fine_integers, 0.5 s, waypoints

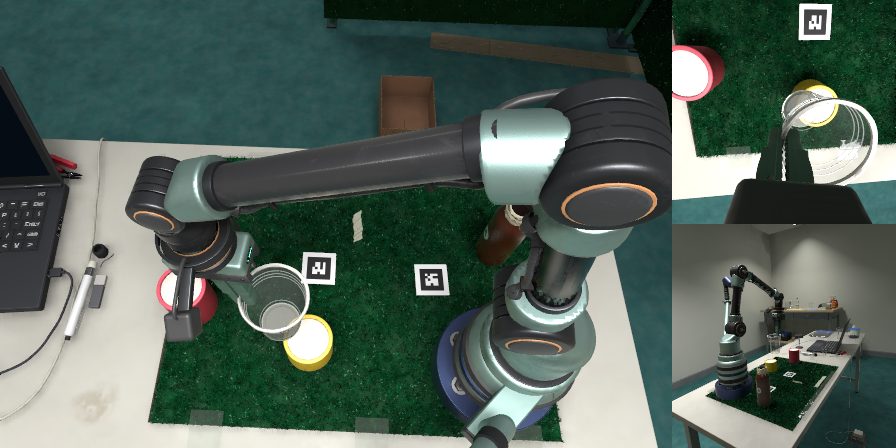R 270 216 201, -9 -7 -99, -77 -63 11, 3. Camera 59 265 770, 33 -31 -89, -68 -74 1
27046,21622,20100,27436,-13056,-755,259

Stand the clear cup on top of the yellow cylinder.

23912,19979,17769,27490,-12680,-764,0
